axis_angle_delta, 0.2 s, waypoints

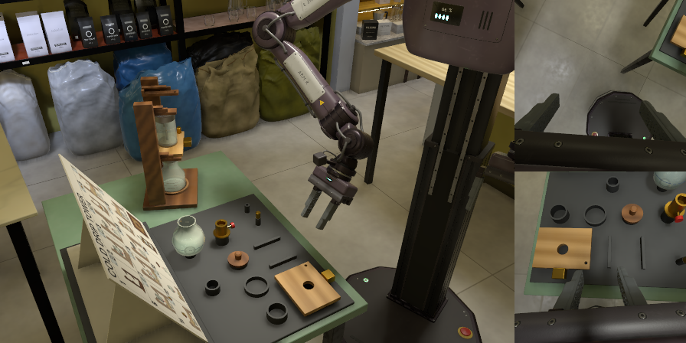R 367 -172 128, 54 -15 -83, -26 -97 1, 45. L 254 199 255, 34 -1 -94, 0 -100 1, 110. Base. Camera 1144 289 866, -64 -53 -56, -63 77 0

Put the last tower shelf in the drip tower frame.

right position: 0.8 3.9 -1.7; rotation: -0.13 -0.74 -0.66 3.9
left position: 0.0 0.0 0.0
base: 0.0 0.0 0.0
